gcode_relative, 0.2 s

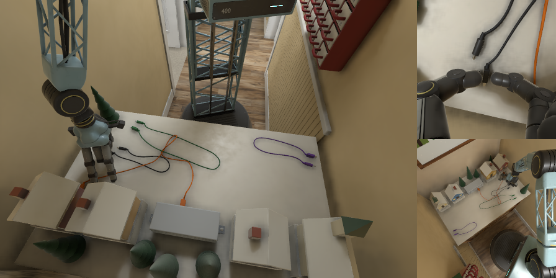R 484 -581 27, 2 0 -100, 100 -8 2, 12, tips 0 -19 158, 30 123 158, 0 16 160, -30 124 158. Base. Camera 923 -321 676, -52 15 -84, 24 97 2

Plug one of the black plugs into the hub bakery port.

G91 G1 X-0.6 Y-0.2 Z1.9 A0.1 B0.2 C0.1 S12.3
M100 (index) 0.0 0.9 0.3
M100 (ring) 0.0 0.2 -1.0
